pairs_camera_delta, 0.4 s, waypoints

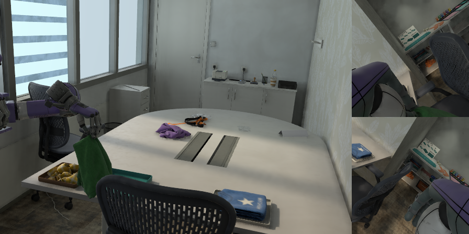R -546 23 1074, 8 97 23, 98 -4 -18, 27, tips 15 26 124, 21 68 125, 4 67 125, -13 69 122. L -322 71 1370, 24 96 16, -92 17 34, 0, tips 16 -35 125, 20 -50 126, 8 -49 126, -13 -47 122. Base. Camera 782, 6 -96 -26

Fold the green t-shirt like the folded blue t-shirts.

R: position x=+1 y=+1 z=+0 rotation rx=+0.0 ry=+0.0 rz=+0.1 grip=-1 thumb thumb_x=+0 thumb_y=+0 thumb_z=+0 index index_x=+0 index_y=+1 index_z=+0 | L: position x=+1 y=+1 z=+1 rotation rx=-0.3 ry=-0.5 rz=-0.2 thumb thumb_x=+2 thumb_y=-31 thumb_z=-14 index index_x=-1 index_y=+18 index_z=-8 middle middle_x=-3 middle_y=+9 middle_z=-5 ring ring_x=+0 ring_y=+0 ring_z=+0 | base forward=+73 left=+1 turn_left=+0.1
